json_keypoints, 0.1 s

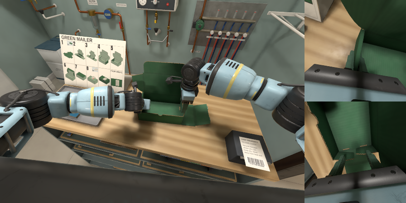R 536 -106 936, 1 0 -100, 100 0 1, 63. L 553 109 888, 60 -1 -80, -2 -100 0, 9. Base. Head 6 49. Camera 120 8 1415, 66 7 -75, 10 -100 0
{"right": {"points": [534.5, -105.8, 1056.2, 493.9, -105.5, 935.8, 577.3, -105.6, 936.6]}, "left": {"points": [481.3, 110.7, 983.5, 553.2, 94.7, 887.6, 553.7, 123.9, 887.6]}, "base": [0.0, 0.0, 0.000], "head": [0.099, 0.849]}

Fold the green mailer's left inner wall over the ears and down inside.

{"right": {"points": [533.2, -106.3, 1044.1, 491.1, -106.0, 924.2, 575.1, -106.0, 924.1]}, "left": {"points": [483.4, 108.3, 966.8, 555.3, 87.5, 870.5, 555.7, 130.8, 871.1]}, "base": [-0.1, 0.1, 0.000]}
